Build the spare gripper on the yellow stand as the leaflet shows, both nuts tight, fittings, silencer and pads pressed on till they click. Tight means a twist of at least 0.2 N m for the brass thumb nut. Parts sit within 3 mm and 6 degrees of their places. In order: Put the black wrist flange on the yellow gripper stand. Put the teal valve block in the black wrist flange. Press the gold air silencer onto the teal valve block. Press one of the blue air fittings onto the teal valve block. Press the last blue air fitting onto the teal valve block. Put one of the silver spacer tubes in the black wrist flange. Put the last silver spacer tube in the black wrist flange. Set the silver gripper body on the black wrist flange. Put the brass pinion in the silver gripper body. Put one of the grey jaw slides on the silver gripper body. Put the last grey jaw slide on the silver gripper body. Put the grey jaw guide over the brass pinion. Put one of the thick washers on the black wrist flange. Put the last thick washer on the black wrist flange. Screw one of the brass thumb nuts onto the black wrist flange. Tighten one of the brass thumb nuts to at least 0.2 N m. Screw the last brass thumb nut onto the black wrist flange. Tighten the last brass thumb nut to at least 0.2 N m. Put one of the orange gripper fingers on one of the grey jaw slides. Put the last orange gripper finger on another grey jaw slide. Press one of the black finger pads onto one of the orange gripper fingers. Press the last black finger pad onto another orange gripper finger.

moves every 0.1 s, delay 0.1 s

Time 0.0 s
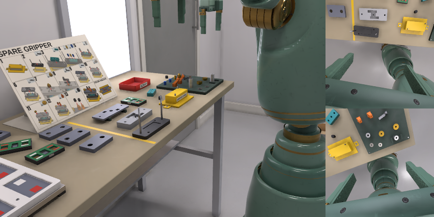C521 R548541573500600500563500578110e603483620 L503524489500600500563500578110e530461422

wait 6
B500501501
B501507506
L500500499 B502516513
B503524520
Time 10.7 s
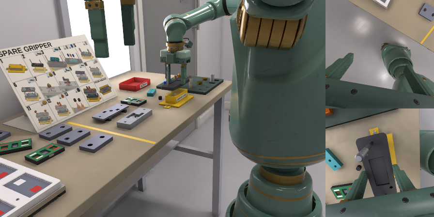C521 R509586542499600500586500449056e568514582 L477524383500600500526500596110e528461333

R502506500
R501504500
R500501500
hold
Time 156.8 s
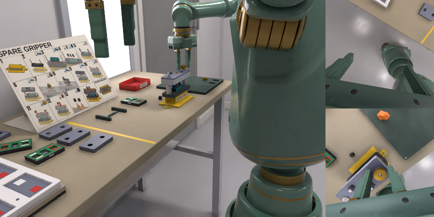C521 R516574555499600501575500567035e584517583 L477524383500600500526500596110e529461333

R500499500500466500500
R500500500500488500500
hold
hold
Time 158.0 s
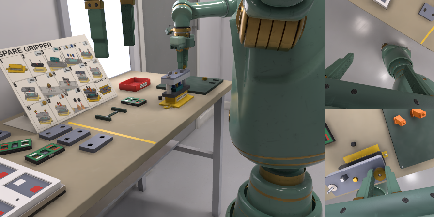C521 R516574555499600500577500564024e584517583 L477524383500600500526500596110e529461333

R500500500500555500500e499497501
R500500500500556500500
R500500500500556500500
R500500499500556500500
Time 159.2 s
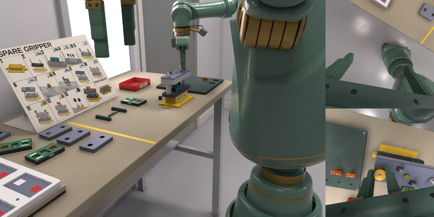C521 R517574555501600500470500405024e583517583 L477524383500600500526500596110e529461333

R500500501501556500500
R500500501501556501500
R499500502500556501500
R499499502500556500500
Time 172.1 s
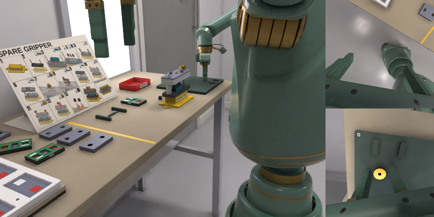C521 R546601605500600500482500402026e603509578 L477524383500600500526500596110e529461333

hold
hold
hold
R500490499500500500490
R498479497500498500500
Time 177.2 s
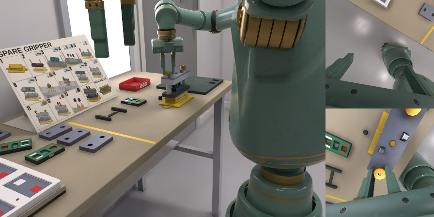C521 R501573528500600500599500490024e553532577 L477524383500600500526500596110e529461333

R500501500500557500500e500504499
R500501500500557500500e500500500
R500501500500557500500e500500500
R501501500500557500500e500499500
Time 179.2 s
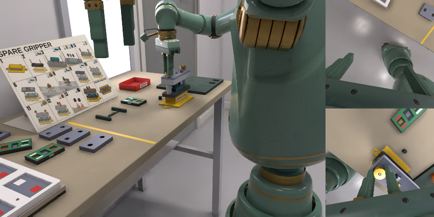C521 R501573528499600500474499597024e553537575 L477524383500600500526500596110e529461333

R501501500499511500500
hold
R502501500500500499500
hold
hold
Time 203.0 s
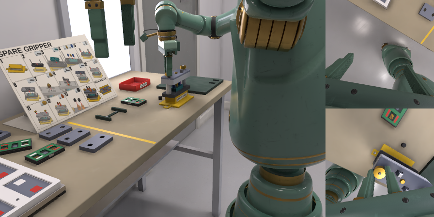C521 R501573528500600500482500598024e552537575 L477524383500600500526500596110e529461333

hold
R500500500500500500515
R500500500500500500511
hold
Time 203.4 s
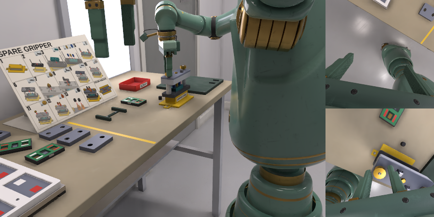C521 R501573528500600500483500599039e552537575 L477524383500600500526500596110e529461333

hold
R501500500500496500500
R500500500500476500500
R500499500500454500500
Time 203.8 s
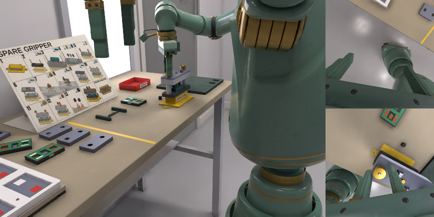C521 R501574528500600500476500597035e552537575 L477524383500600500526500596110e529461333

R500499500500445500500
R501499499500444500500
R501499499499443500500
R501500500499443500500
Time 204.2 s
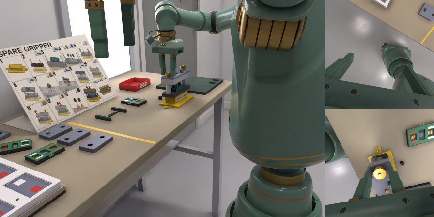C521 R501573528500600500412500548035e552532577 L477524383500600500526500596110e529461333

R500500501500443500500
R500499500500443500500
R501499500500443500500
R501499500500443501500
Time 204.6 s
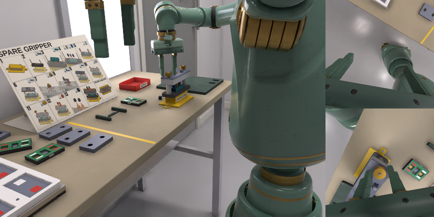C521 R501574528500600500407500463035e553527578 L477524383500600500526500596110e529461333

R501499500500444501500
R500500500500444500500
R500500500500443500500
R500500499500443500500
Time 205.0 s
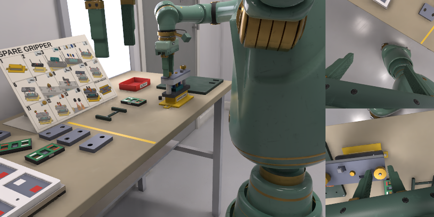C521 R501574528500600500479500402035e553521579 L477524383500600500526500596110e529461333

R500499499500443500500
R500499499500447500500
R500499500500468500500
R500499500500489500500
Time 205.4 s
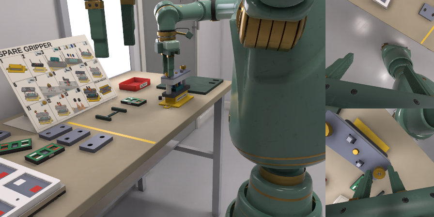C521 R501574528500600500546500411035e552519579 L477524383500600500526500596110e529461333

hold
hold
R501500500500501500482
hold
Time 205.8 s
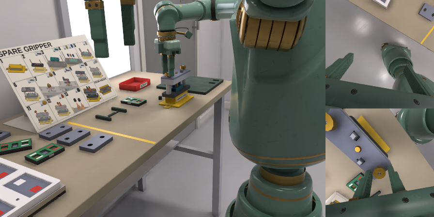C521 R501573528500600500549500413026e552518579 L477524383500600500526500596110e529461333

hold
hold
R501500500500504500500
R501500500500524500500
R500500500500546500500
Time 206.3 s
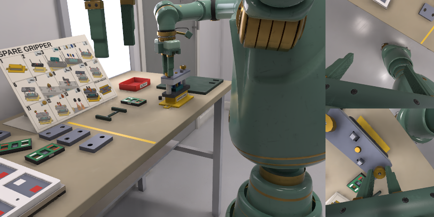C521 R501573528500600500543500410025e553519579 L477524383500600500526500596110e529461333

R500500501500555500500
R500500501500556500500
R500501500500557500500
R500501500500557500500
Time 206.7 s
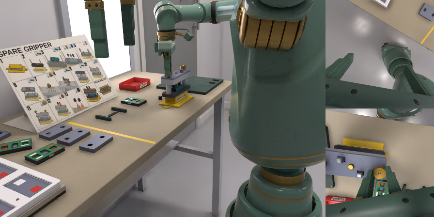C521 R501573528500600500462500407025e553523578 L477524383500600500526500596110e529461333

R501501500500557500500
R501501499500557500500
R501501499500557500500
R500501499500557500500
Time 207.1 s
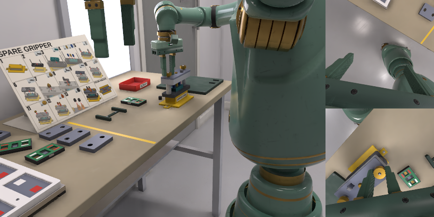C521 R501574528500600500405500469024e553528578 L477524383500600500526500596110e529461333

R500501500500557500500
R500500500500555500490
R500500500500485500490
hold
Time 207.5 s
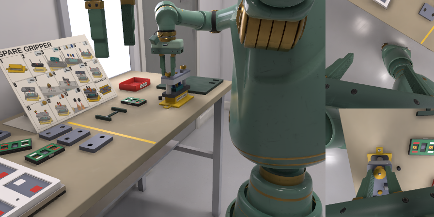C521 R501574528500600500408500538026e553530577 L477524383500600500526500596110e529461333

hold
hold
hold
R500499500500501500514
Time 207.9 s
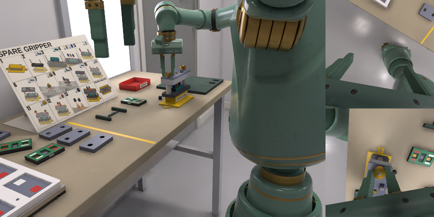C521 R501574528500600500400500509024e553529577 L477524383500600500526500596110e529461333

R500499500500501500511
R501499500500497500500
R501500500500488500500
R500500500500483500500
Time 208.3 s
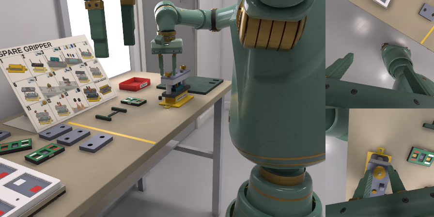C521 R501574528500600500400500508035e553529577 L477524383500600500526500596110e529461333

R500499500500489500500
hold
hold
R500500499
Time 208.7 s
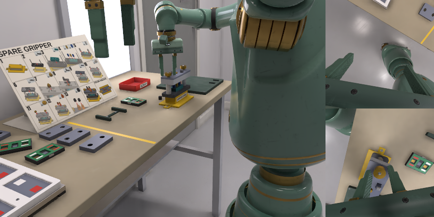C521 R501574528500600500400500492035e553528578 L477524383500600500526500596110e529461333

R500500498500500501482
R500500499
hold
hold
R500500500500504500500
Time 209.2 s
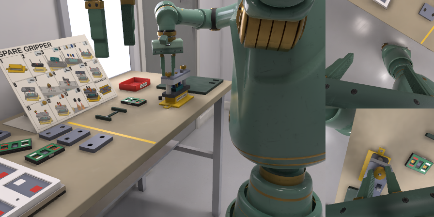C521 R501574528500600500400500492024e553529578 L477524383500600500526500596110e529461333

R500500500500522500490
R500500500500541500500
R500500500500550500500
R500500500500494500500
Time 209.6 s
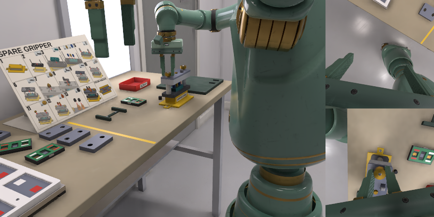C521 R501574528500600500403500524024e553530577 L477524383500600500526500596110e529461333

R501500500500471500490
hold
hold
R500499500
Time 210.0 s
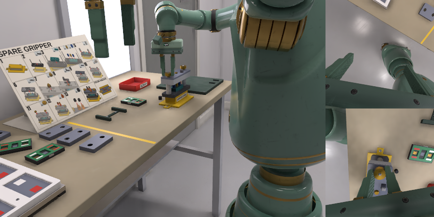C521 R501574528500600500402500518024e553530577 L477524383500600500526500596110e529461333

R500499500500500500511
hold
hold
hold
R500492500
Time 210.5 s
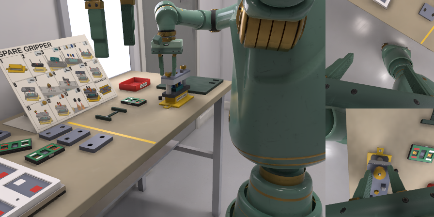C521 R501574528500600500402500518035e553530577 L477524383500600500526500596110e529461333

R501484502500498500500
R503480512500491500500
R507481526500482500500
R509486539500475500500
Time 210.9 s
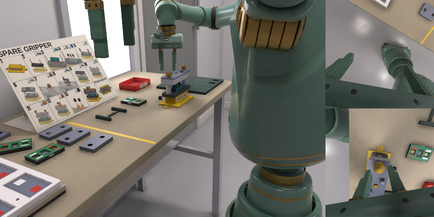C521 R501567532500600500400500508035e557524579 L477524383500600500526500596110e529461333

R510492547500471500491
R511498551500470500500
R512504551500470500500
R512510550501471500500
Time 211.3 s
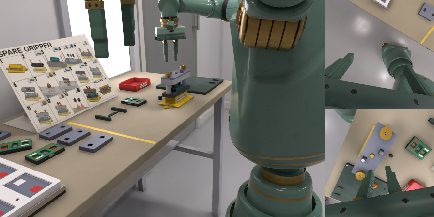C521 R505564550500600499404500471026e569520582 L477524383500600500526500596110e529461333

R511515550501472500500
R511519548501472500500
R510523545501472500500
R509528537501475500500
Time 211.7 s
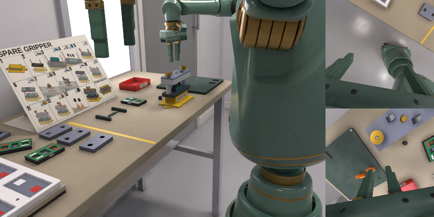C521 R509572575500600499430500429026e582518583 L477524383500600500526500596110e529461333

R507531527501480500500
R504527515501488500500
R502519505
R501510500500499501500
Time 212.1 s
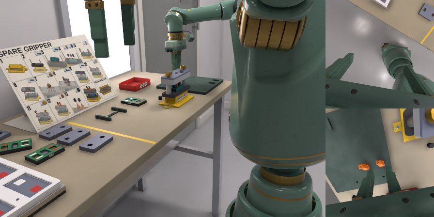C521 R511584585501600500449500414026e583519583 L477524383500600500526500596110e529461333

hold
R500500500
hold
R500501499
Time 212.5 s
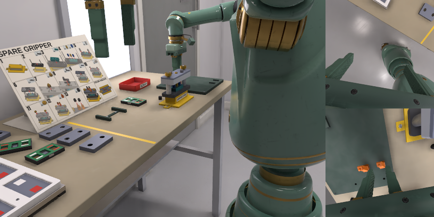C521 R512585585500600500449500414026e583519583 L477524383500600500526500596110e529461333

R501507499
R501513499501501500500
R501515499
R500514499
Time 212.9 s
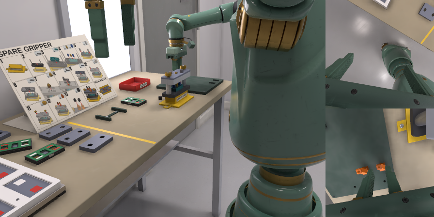C521 R512590585500600500449500414026e583520583 L477524383500600500526500596110e529461333

R501511500
R502508500
hold
hold
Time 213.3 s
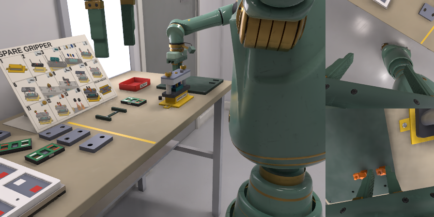C521 R512594585500600500449500414026e583521582 L477524383500600500526500596110e529461333

hold
R501500500500500500481
hold
hold
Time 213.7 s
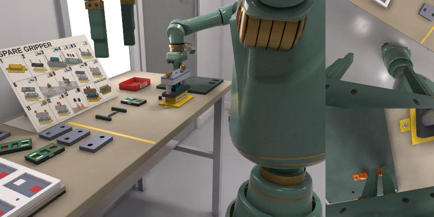C521 R512594585500600500449500414012e583521583 L477524383500600500526500596110e529461333

hold
hold
R500500500
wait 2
R501491500
R501481500
R501467495
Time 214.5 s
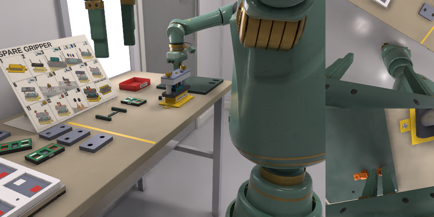C521 R513591585500600500449500414011e584520583 L477524383500600500526500596110e529461333

R499456488
R497453478
R495456469
R494460463
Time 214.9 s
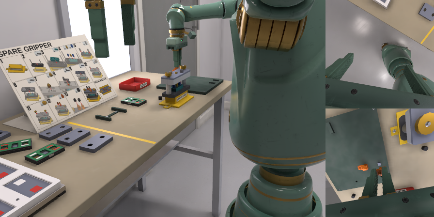C521 R512573578499600501449500414011e584517583 L477524383500600500526500596110e529461333

R493463458499499499500
R492468455
R491474453e472496501
R492480452
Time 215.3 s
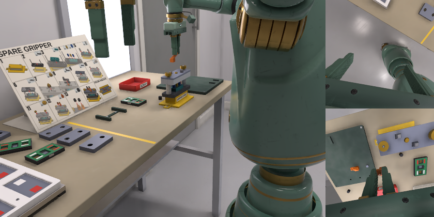C521 R510559562500600501449501414011e578517583 L477524383500600500526500596110e529461333

R494487454
R495498462499499500500
R495508471
R497513484
